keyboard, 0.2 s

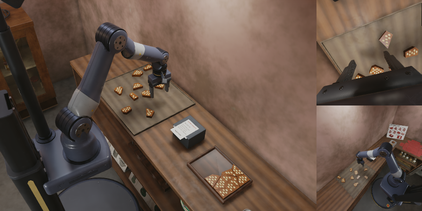R 5 1014 1151, 0 100 -1, -84 -1 -54, 80. Base. Camera 1130, 0 69 72, 100 0 0

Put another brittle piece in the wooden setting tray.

> a17 f2 w24 e8
